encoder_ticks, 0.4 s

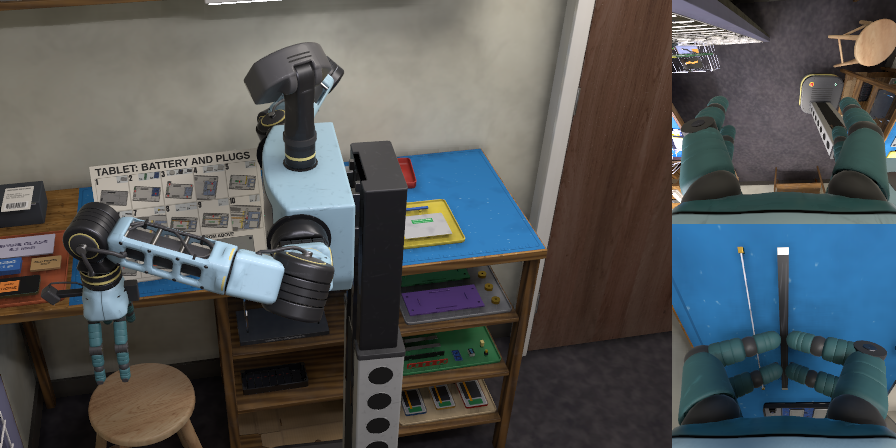R joints 70 121 -124 83 -67 42 36, 65 -665 863, 0 0 -100, -5 100 0, 4, tips 19 -10 107, 19 10 107, -19 9 107, -19 -10 107. L joints -1 121 20 96 124 -103 106, 387 408 1288, 0 0 -100, 0 -100 0, 112, tips 19 66 131, 19 -66 131, -19 -66 131, -19 66 131. Torso joints 788. Base. Camera 177 1414 2227, -11 -80 -59, -99 13 1
2848,3422,636,2995,1283,2528,2462,4,19,-10,107,19,10,107,-19,9,107,-19,-10,107,2038,3421,2278,3141,3454,874,3252,112,19,66,131,19,-66,131,-19,-66,131,-19,66,131,788,0,0,2048

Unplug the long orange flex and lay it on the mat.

2794,3364,722,3030,1245,2542,2581,0,19,-8,107,19,6,106,-19,6,107,-19,-6,107,2038,3421,2278,3140,3454,873,3252,112,19,66,131,19,-66,131,-19,-66,131,-19,66,131,788,0,0,2048
